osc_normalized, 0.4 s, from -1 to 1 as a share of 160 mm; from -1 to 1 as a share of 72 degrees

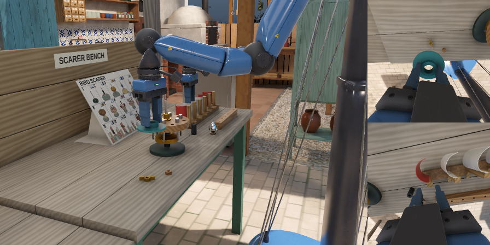R 532 -242 138, 0 0 -100, -20 -98 0, 35. L 530 369 205, 0 0 -100, -42 -91 0, 40. Base. Camera 241 1270 464, 20 -94 -27, -98 -20 -2

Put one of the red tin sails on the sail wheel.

[0.000, -0.018, -0.041, 0.000, 0.000, 0.000, 0.27, 0.000, 0.000, 0.000, 0.000, 0.000, 0.000, 0.37, 0.000, 0.000, 0.000]
